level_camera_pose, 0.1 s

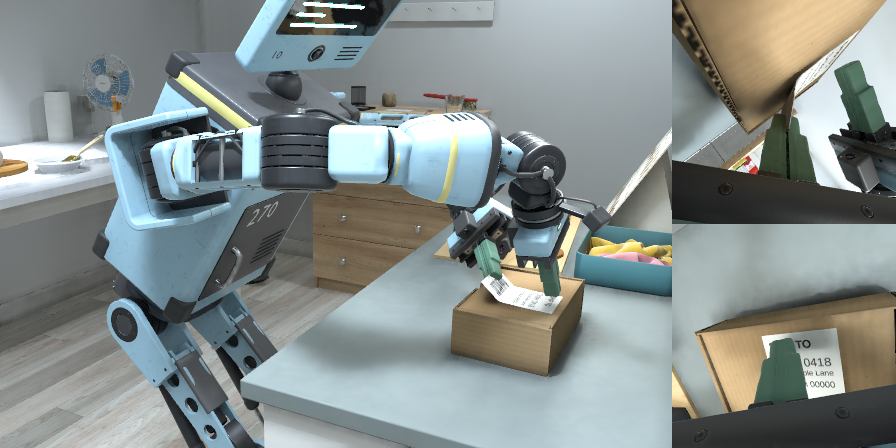R 321 349 924, 29 93 22, -47 34 -81, 0. L 244 348 976, 3 40 -91, 56 -76 -32, 0. Base. Camera 447, 0 27 96, 100 -1 0
R580587481529593522453534419000 L561587494503540409556424468000 B500500500

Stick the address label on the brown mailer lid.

R580588481529593522453534419004
